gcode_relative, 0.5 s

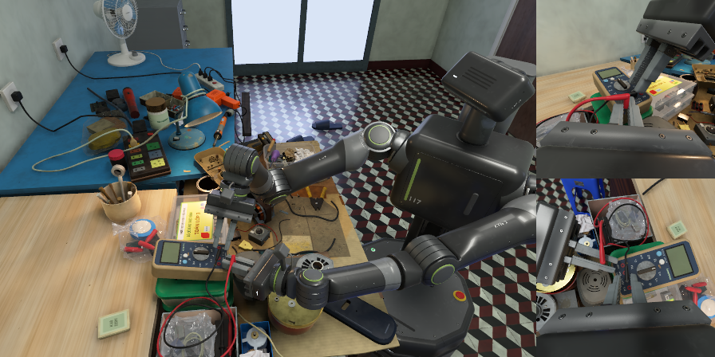R 648 -372 848, 48 9 -87, 51 -84 20, 17. L 667 -331 825, 21 -97 -15, -97 -19 -16, 7. Camera 1006 46 1496, -61 -47 -64, -62 78 1

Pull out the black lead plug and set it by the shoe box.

T1 G91 G1 X0.8 Y-2.8 Z-4.0 A-0.8 B-0.1 C0.1 S16.8
T2 G91 G1 X-0.6 Y-1.4 Z-1.1 A0.6 B0.3 C0.1 S0.0
